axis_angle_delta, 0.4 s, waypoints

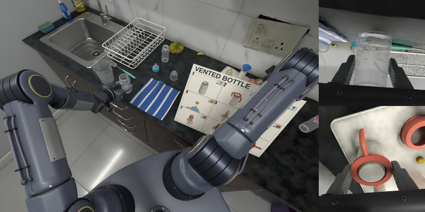R 310 -746 64, 23 6 -97, -23 97 0, 66. L 604 -65 51, 55 -75 -37, 80 60 0, 56. Base. Head -23 59. Camera 35 -29 716, 47 -20 -86, -39 -92 0

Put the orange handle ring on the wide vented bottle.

right position: 0.0 0.1 5.3; rotation: 0.00 -0.65 0.76 0.3; gripper: 5.7
left position: -0.1 0.0 -0.2; rotation: 0.81 0.58 -0.04 0.2; gripper: 4.6
base: 0.0 0.0 0.0
head: 0.1 -0.1
